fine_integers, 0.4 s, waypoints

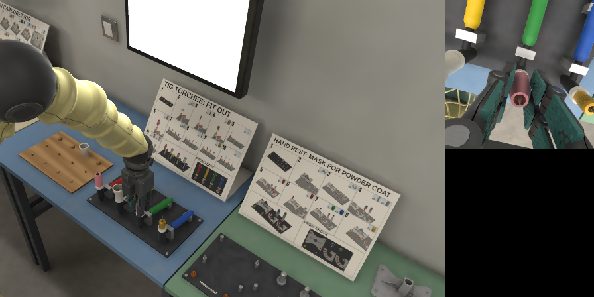R 564 -428 116, 0 0 -100, 0 -100 0, 21. Base. Camera 21 -1010 1026, 66 39 -64, 57 -81 10
56408,-42812,11573,-31397,6,-2,2127,0,0,0

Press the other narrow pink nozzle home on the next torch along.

56394,-42752,10491,-31370,-3,13,16,3,1,5
